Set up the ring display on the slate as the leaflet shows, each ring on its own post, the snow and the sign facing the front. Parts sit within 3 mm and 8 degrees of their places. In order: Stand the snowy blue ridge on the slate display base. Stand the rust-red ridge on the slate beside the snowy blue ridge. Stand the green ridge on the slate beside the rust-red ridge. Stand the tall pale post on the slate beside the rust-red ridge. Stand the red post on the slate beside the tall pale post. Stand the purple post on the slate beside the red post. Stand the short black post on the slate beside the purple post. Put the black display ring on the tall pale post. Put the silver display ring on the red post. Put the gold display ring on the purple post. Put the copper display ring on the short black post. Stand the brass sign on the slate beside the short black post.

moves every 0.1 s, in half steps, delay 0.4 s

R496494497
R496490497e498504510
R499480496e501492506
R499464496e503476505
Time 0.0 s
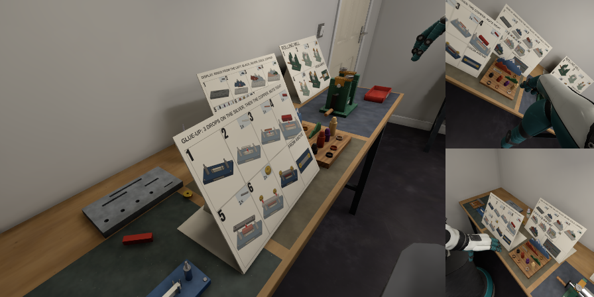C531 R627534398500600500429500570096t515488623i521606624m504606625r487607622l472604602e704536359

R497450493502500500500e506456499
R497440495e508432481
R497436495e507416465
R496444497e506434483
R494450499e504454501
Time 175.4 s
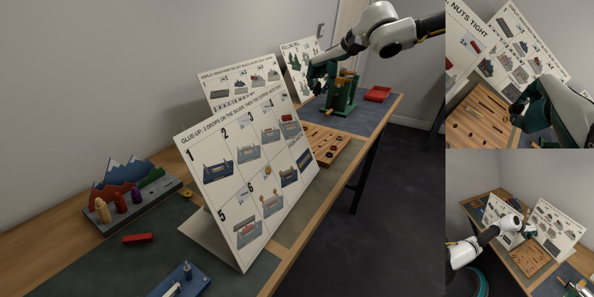C531 R571560439500599516422490561011t515528625i515563626m507545563r490543556l478542551e663500382

R501498496502500500500
hold
hold
R498496498500500500500
hold
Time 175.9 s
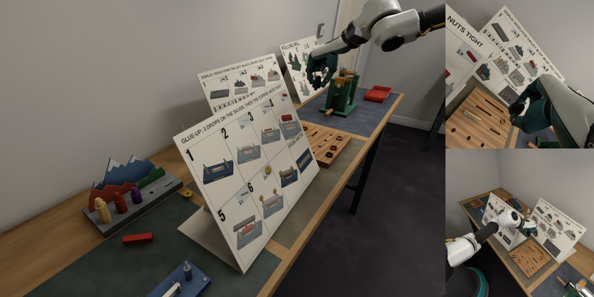C531 R571557439499599516422489562011t515528625i515563626m507545563r490543556l478542551e663498382

hold
B502499503
B507497513
B515494526
B524490540
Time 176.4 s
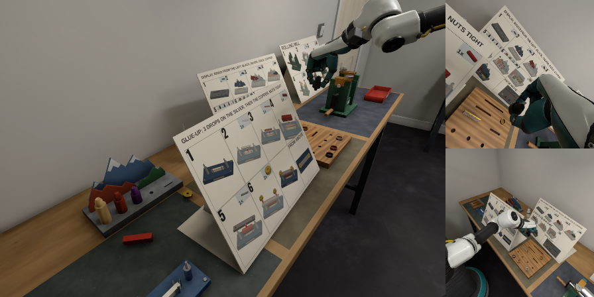C531 R570557439499599517422488562011t515528625i515563626m507545563r490543556l478542551e663499382

B531488551
B536486561
B539485567
B542484571
B543484573
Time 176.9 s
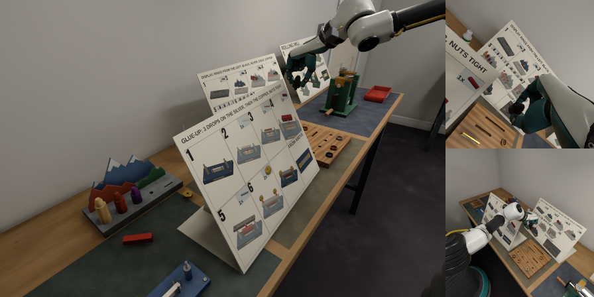C531 R545557441497599517416488552011t515528625i515563626m507545563r490543556l478542551e642498395

B543484573
B539486566
B536487560
B529489549
B522491538
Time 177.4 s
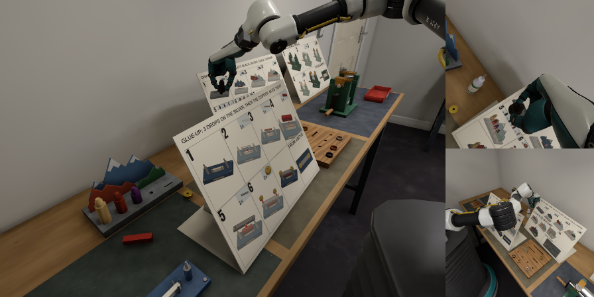C531 R491557436493599515406489531011t515528625i515563626m507545563r490543556l478542551e603499414

B514494524
B506497511
hold
hold
hold
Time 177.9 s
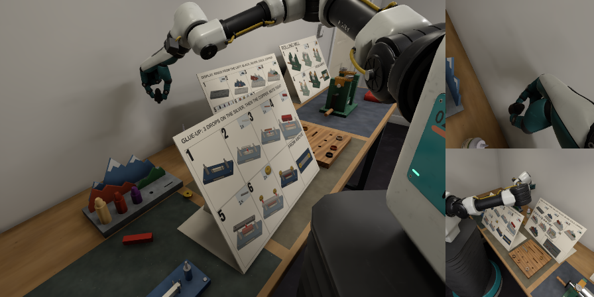C531 R447557422491599514401489512011t515528625i515563626m507545563r490543556l478542551e558500423

hold
hold
hold
hold
hold
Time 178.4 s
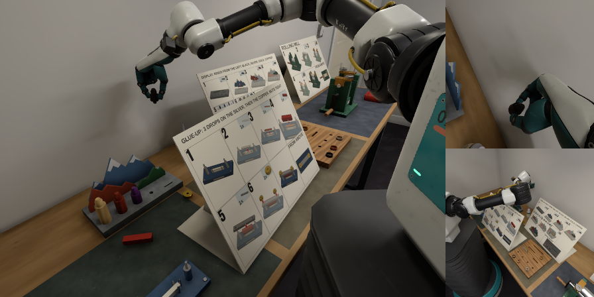C531 R448557422490599514401488511011t515528625i515563626m507545563r490543556l478542551e556499423

R498508481498502502500
R489520461497504504500
R484534438495504503500
R481542423494502501500
R485550413492500498500
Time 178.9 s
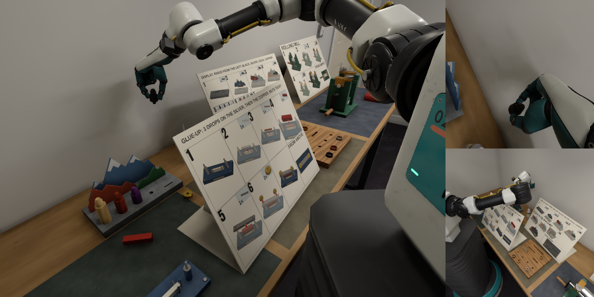C531 R447557422490599514401488512011t515528625i515563626m507545563r490543556l478542551e556499423

R489552412492498498500
R495558413493496496500
R502562419491494492500
R507566424490496490500
R512570429490496490500
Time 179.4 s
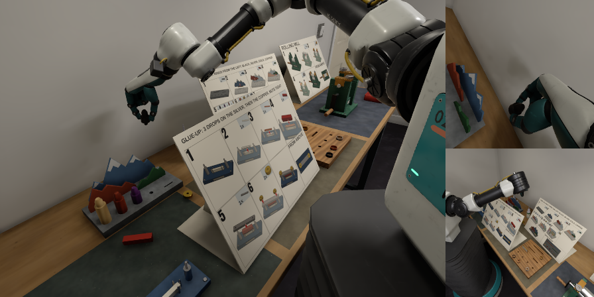C531 R443568404490599509402489514011t515528625i515563626m507545563r490543556l478542551e546491417

R515572438492498490500t500511497
R517572448492498490500
R513564464493500494500
R510556480495500497500
R508542491
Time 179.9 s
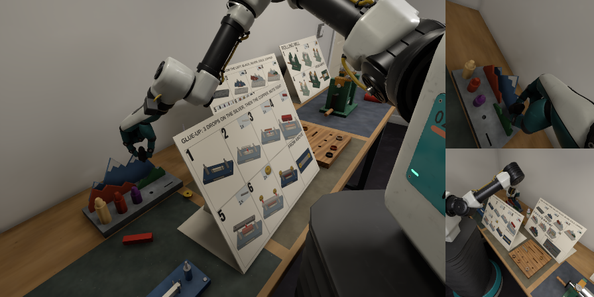C531 R445588383498600501401498510011t515528625i515563626m507545563r490543556l478542551e526488405

R505530497
R502514498500500500500
hold
hold
hold
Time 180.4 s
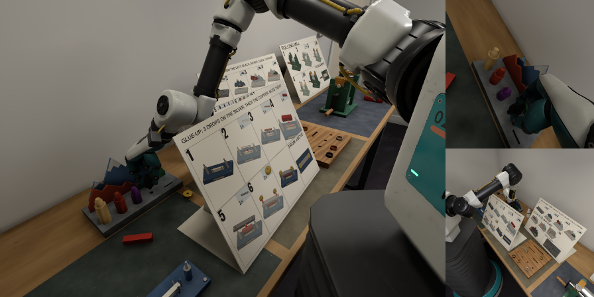C531 R447602378502600497401502510011t514528624i515563626m507545563r490543556l478542551e519492402

hold
hold
R500494500
hold
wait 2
R503498496
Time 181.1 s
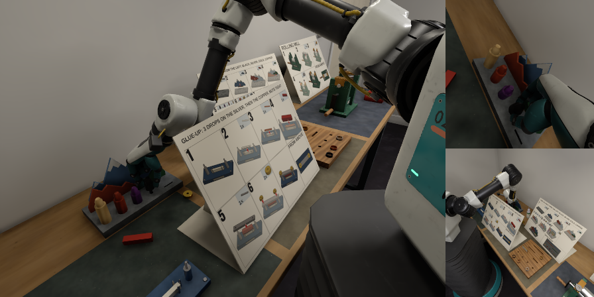C531 R447603378502600497401502510011t514528624i515563626m507545563r490543556l478542551e517493401

R503500496502500502500
R504502499504500503500
R504502499
R502502498
R500502498
R502502498t502511497i502490498
R502502498
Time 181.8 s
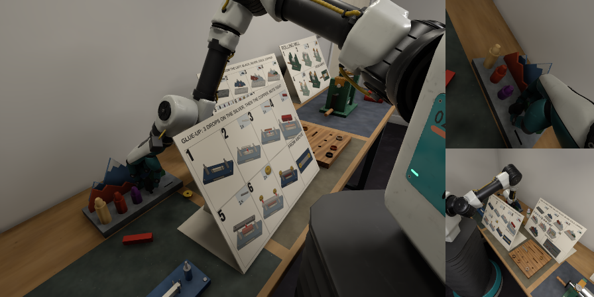C531 R447604378501600499401501510011t514528624i515563626m507545563r490543556l478542551e517494401

hold
R503500496
R503500496
R502502498
R502504498
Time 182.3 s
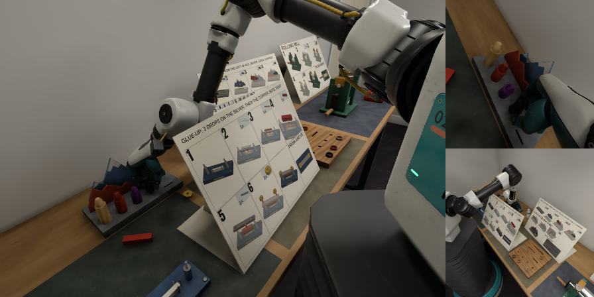C531 R447605378501600499401501510010t515529624i516564626m507545563r490543556l478542551e516495401

R502506498
R502504498
hold
hold
R503496496
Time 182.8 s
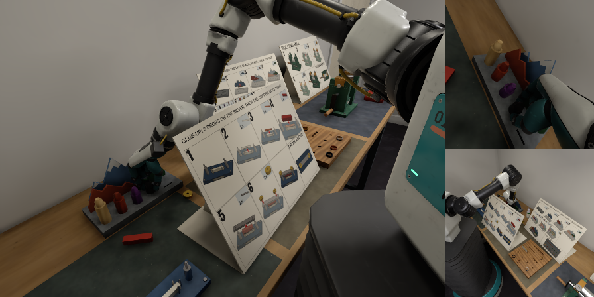C531 R447607378501600499401501510010t515529624i516564626m507545563r490543556l478542551e515496401

hold
hold
hold
Rt501505499i500494499
Rt500499500i500499500
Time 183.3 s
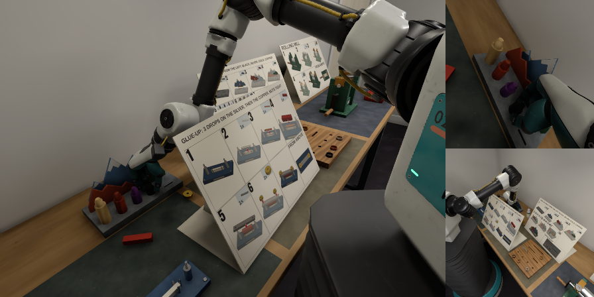C531 R447607378501600499401501510010t515529624i516564626m507545563r490543556l478542551e515496400

Rt500498500i500502500
Rt500496500i500504500
Rt500494500i500508499m500500502r500499502l500499501
Ri500505499m500498506r500498506l501497503
Rt500499500i500502499m500498507r500499504l500499504
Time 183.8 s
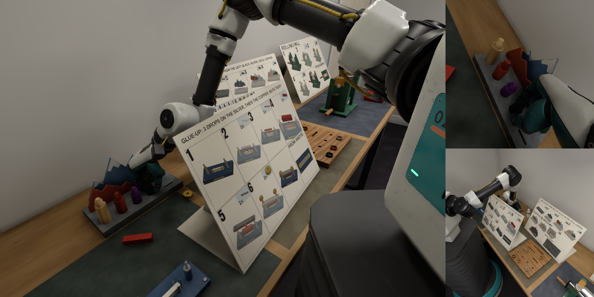C531 R447607378501600499401501510012t515528624i515565627m507545563r490543556l478542551e515496400

Rm500499508r500497504l500499503
R500494498i499499500r500498504l500501504
R500488498m500500504r500499505l501499504
R502478498i500499500l501499504
R502468498
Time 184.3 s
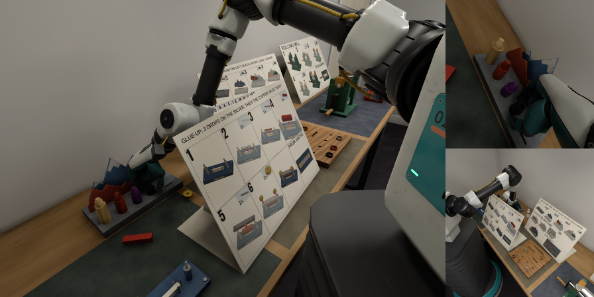C531 R447607378501600499401501510019t515523624i515571626m507543570r490541561l478540555e515496400

R502460498
R502458498
R503466496
hold
hold
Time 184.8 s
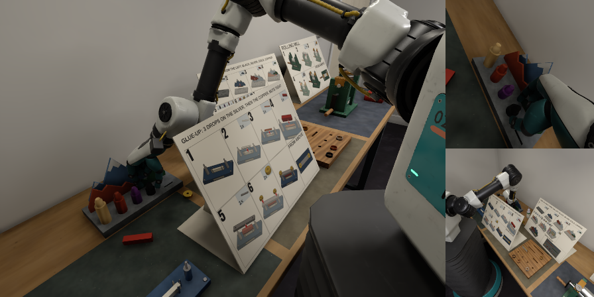C531 R447602378501600499401501510018t515524624i515570626m507543574r490540566l479539559e518493402

R500496498
hold
R500492500
R495476503502502502500
R486454509503502507500
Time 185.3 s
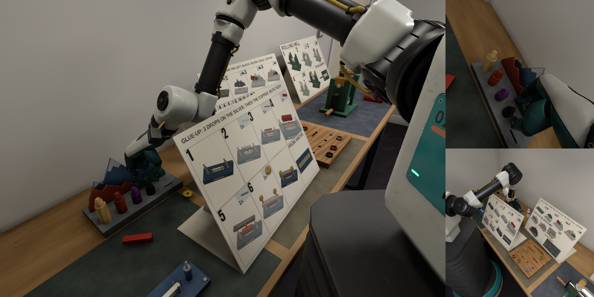C531 R447598378501600499401501510018t515524624i515570626m507543574r490540566l479539559e520491402

R474430517504504511500
R466414526507506514500
R466404528509506514500
R470404527510502512500
R479408524512500511500
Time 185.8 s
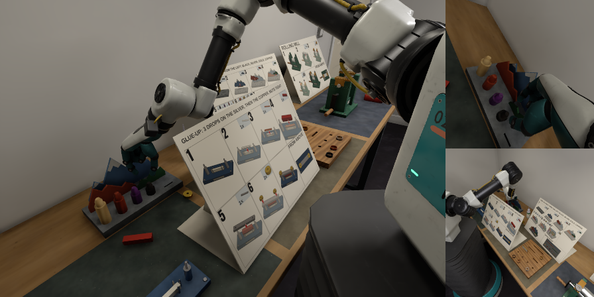C531 R444592380498600500401498511018t515524624i515570626m507543574r490540566l479539559e522489403

R490420518513498509500
R498438512509496504500
R501458506508496502500
R502476500
R502488498502498500500
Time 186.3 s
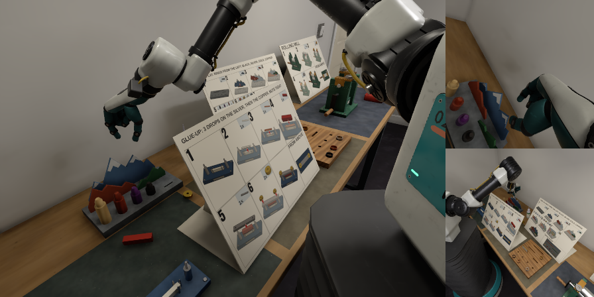C531 R436569387487599508402486513018t515524624i515570626m507543574r490540566l479539559e530481403

hold
hold
hold
B499500494
B498501484
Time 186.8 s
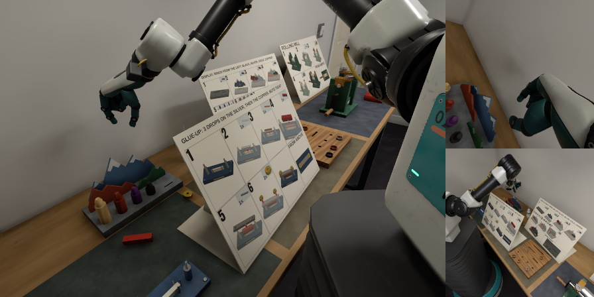C531 R436562389486598512402485510018t515524624i515570626m507543574r490540566l479539559e534477403

B497502473
B496503463
B495504453
B494504444
B493505436
